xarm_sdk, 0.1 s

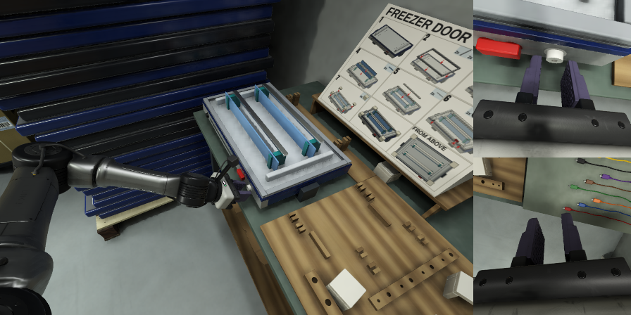R 304 -321 383, 39 0 -92, -1 -100 0, 25. L 508 308 37, 76 -31 -57, -38 -92 0, 28. Base. Head 44 48. Camera 217 54 624, 48 46 -74, 69 -72 0
right.set_servo_cartesian([303.6, -321.0, 383.1, 179.9, -23.0, -0.3])
right.set_gripper_position(229)
left.set_servo_cartesian([508.2, 307.5, 36.8, 179.6, -55.0, -22.0])
left.set_gripper_position(252)
base.move(0.0, 0.0, 0.0)
head.move(43.6, 48.1)

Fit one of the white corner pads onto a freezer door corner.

right.set_servo_cartesian([303.3, -320.7, 383.0, 179.9, -23.0, -0.3])
left.set_servo_cartesian([497.7, 312.8, 53.8, 179.7, -55.0, -22.1])
base.move(0.0, -0.1, 0.0)
head.move(43.5, 48.1)
